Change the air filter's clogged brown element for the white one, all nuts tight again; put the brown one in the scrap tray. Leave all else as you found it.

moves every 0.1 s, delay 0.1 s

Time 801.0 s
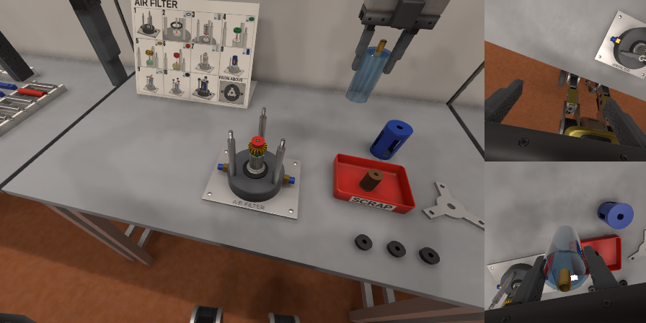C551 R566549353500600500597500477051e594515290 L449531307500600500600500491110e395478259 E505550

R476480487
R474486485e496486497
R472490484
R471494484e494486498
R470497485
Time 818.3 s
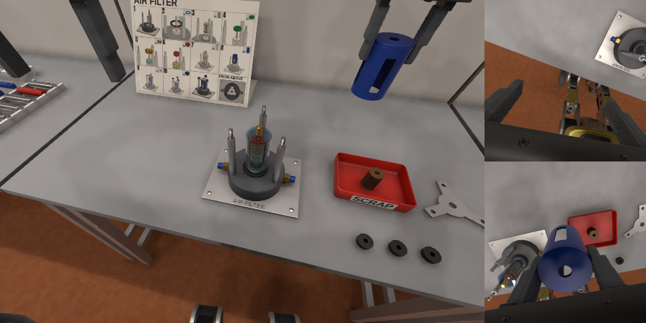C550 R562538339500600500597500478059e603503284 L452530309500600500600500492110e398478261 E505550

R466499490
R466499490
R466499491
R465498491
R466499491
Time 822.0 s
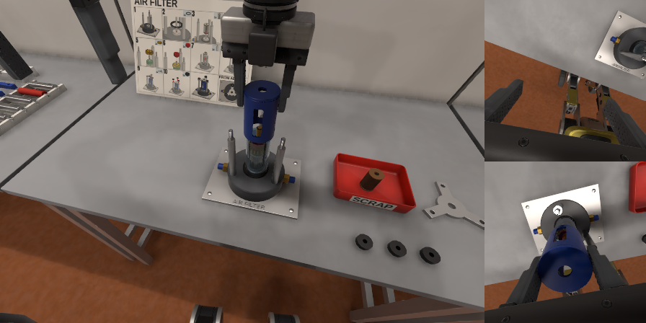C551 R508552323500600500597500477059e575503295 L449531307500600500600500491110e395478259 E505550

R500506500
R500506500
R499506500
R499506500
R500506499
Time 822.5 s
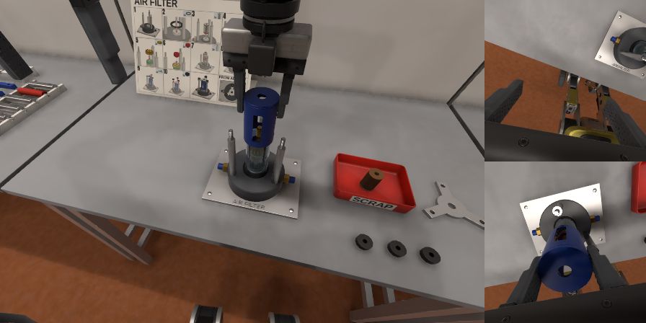C551 R508555323500600500597500477059e575505295 L449531307500600500600500491110e395478259 E505550

R500506499
R500505500
R500505500
R500505499
R500506499
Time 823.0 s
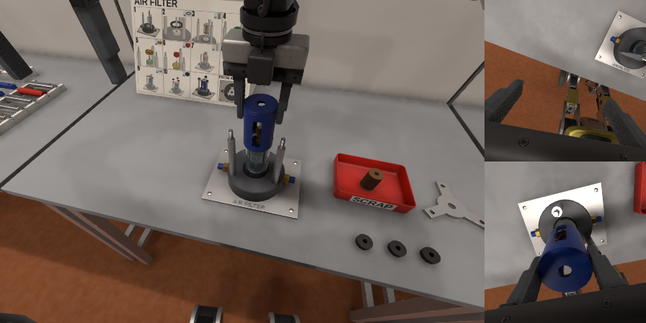C551 R508558323500600500597500477059e575506296 L449531307500600500600500491110e395478259 E505550

R500506500e500499500
R500505500
R500505499
R500506499
R500505500
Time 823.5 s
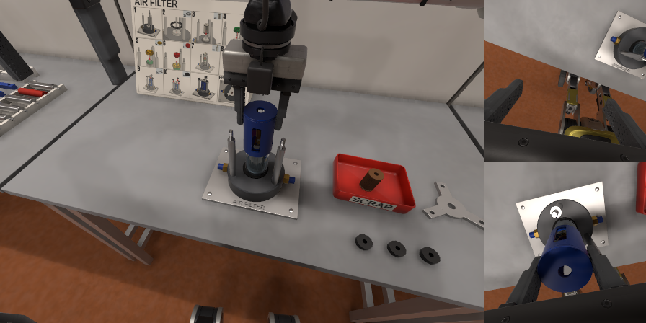C551 R508562323500600500597500477059e575507296 L449531307500600500600500491110e395478259 E505550

R500505500
R500506499
R500506499
R500505500
R500505500
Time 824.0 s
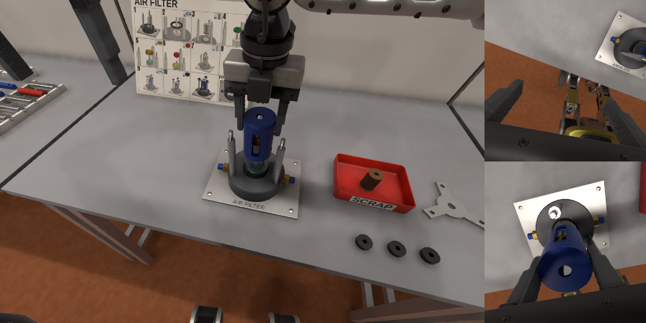C551 R508565323500600500597500477059e576508296 L449531307500600500600500491110e395478259 E505550

R500506500
R500506500
R500505500
R500505500
R500506501
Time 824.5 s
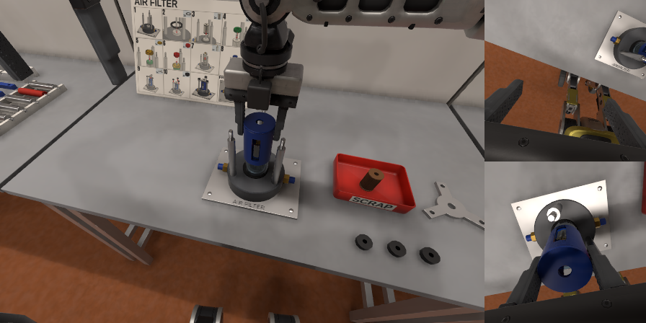C551 R508568323500600500597500477059e576510297 L449531307500600500600500491110e395478259 E505550

R500506501
R501505500
R501505500
R500505500
R500506500
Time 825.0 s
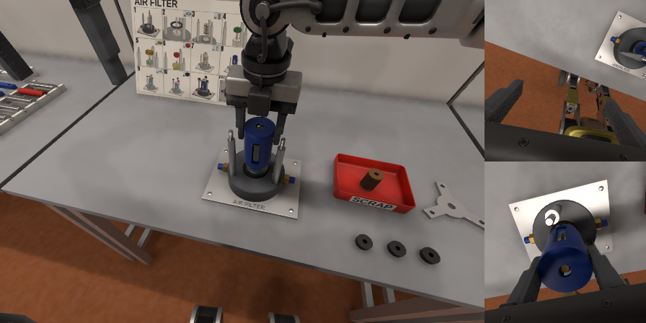C551 R509571323500600500597500477059e576511297 L449531307500600500600500491110e395478259 E505550

R500507500
R500506500
R500505500
R500506500
R501506500
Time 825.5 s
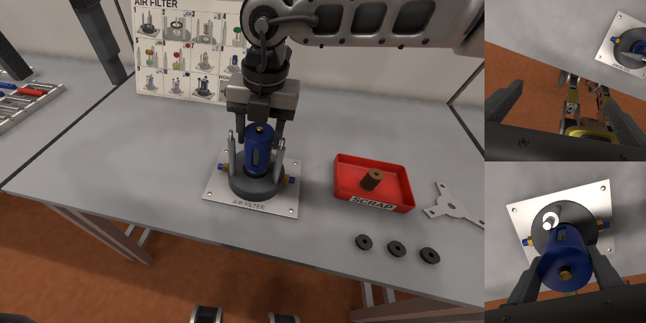C551 R508574323500600500597500477059e576513297 L449531307500600500600500491110e395478259 E505550

R500504500
hold
hold
R500501500500500500516
hold
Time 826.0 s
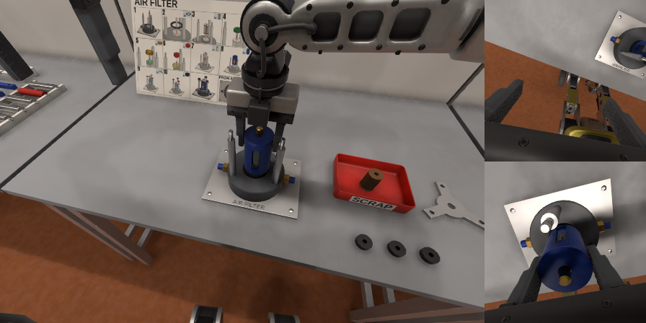C551 R509576323500600500597500477059e576514298 L449531307500600500600500491110e395478259 E505550

hold
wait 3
R500496500
R499491500
R499486500
R499483500
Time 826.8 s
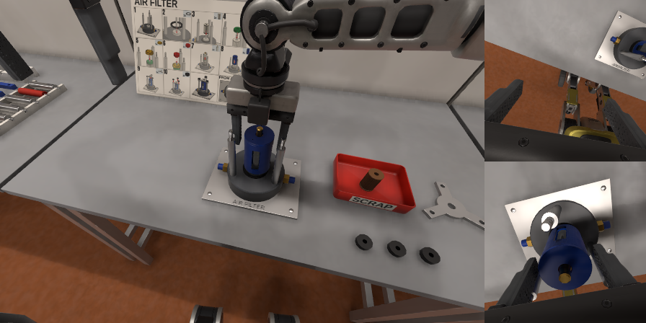C551 R509574323500600500597500477075e576513298 L449531307500600500600500491110e395478259 E505550

R500478501
R499473501
R500467500
R505465500
R520471499e515485489
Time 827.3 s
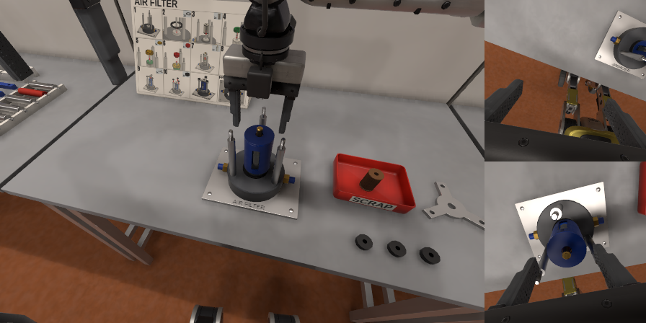C551 R508561323500600500597500477075e575507296 L449531307500600500600500491110e395478259 E505550

R537480497
R547491496
R549499496
R548504495
R547505494
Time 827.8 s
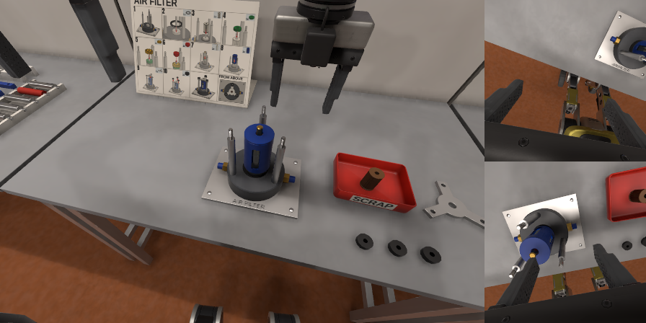C550 R529551324499600500597501477075e593504291 L452530309500600500600500492110e398478261 E505550

R547507493e535507476
R547509493
R547510492
R548511491
R547511490
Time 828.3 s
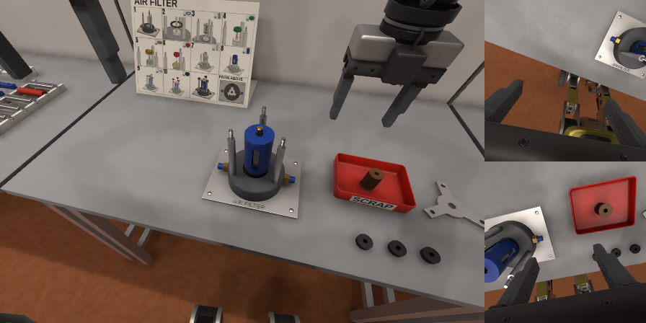C550 R555556320499600500597501478075e612509277 L452530309500600500600500492110e398478261 E505550

R546512490
R545513493e521511469
R545513494
R546513494
R546514493
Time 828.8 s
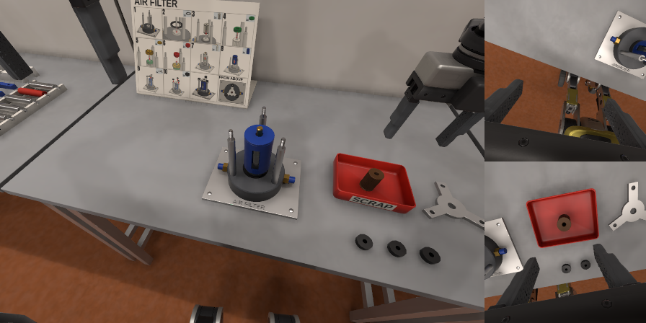C551 R577563314499600500597501478075e623517258 L449531307500600500600500491110e395478259 E505550

R544514492
R543514492
R543514491
R543516491
R540523492
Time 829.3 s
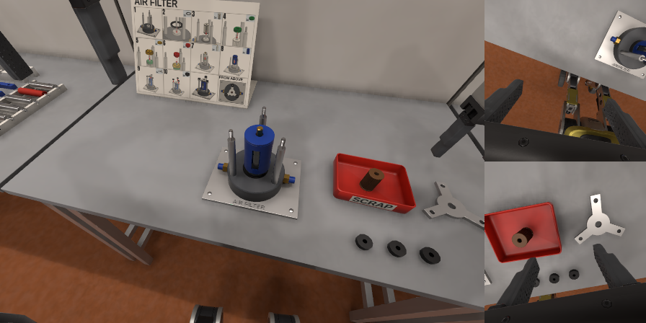C551 R599570310499600500597501477075e629523243 L449531307500600500600500491110e395478259 E505550

R535530494
R526533496
R518533498
R510531499
R505528499
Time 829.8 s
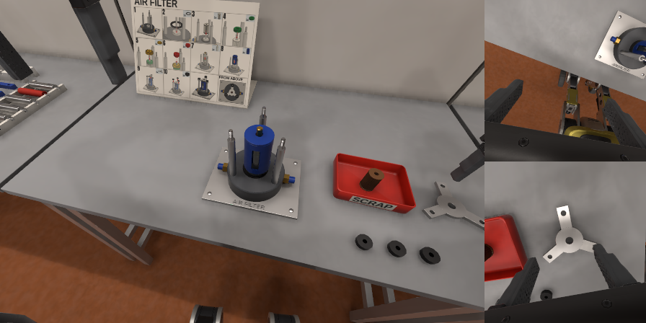C551 R617584306499600500597500477075e630528235 L449531307500600500600500491110e395478259 E505550

R501523500
R499519500
R499514500
R499510500
R500505500
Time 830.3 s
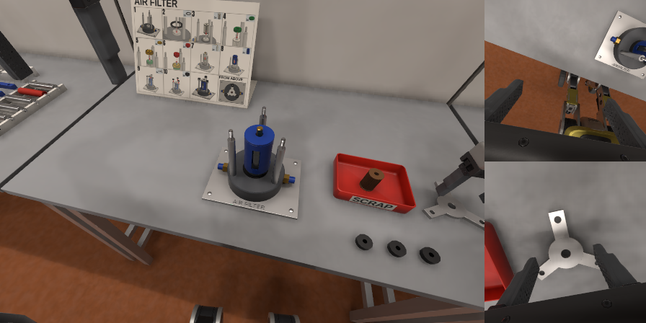C551 R619598306500600500597500477075e630529236 L449531307500600500600500491110e395478259 E505550

hold
R500500500
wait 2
R499502500
R499504499
R499506499
